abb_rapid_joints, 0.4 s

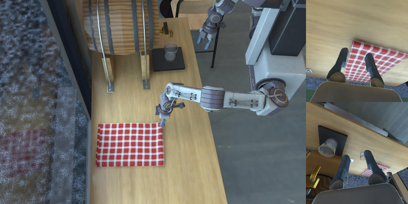R joints 170 23 20 141 23 -24 -44, 292 -183 240, 15 12 -98, -74 67 -3, 34. L joints 110 13 37 81 43 -19 -14, 474 177 78, 12 2 -99, -11 99 0, 41. Torso joints 557. Base. Camera 463 888 1391, 4 -52 -85, -100 -8 0
T_ROB_R: MoveAbsJ [170.0,23.3,20.3,141.0,22.9,-24.4,-44.3], vmax, fine, tool0;
T_ROB_R: g_MoveTo 34.0;
T_ROB_L: MoveAbsJ [109.7,13.5,37.3,80.7,43.1,-19.2,-14.1], vmax, fine, tool0;
T_ROB_L: g_MoveTo 41.0;
Set_torso [557.4];
Set_base [0.0,0.0,0.0];

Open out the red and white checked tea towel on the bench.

T_ROB_R: MoveAbsJ [169.3,23.4,33.3,138.5,28.1,-36.8,-52.3], vmax, fine, tool0;
T_ROB_R: g_MoveTo 37.0;
T_ROB_L: MoveAbsJ [104.7,13.6,31.4,67.0,41.4,-32.4,-24.2], vmax, fine, tool0;
Set_base [0.1,0.0,0.0];
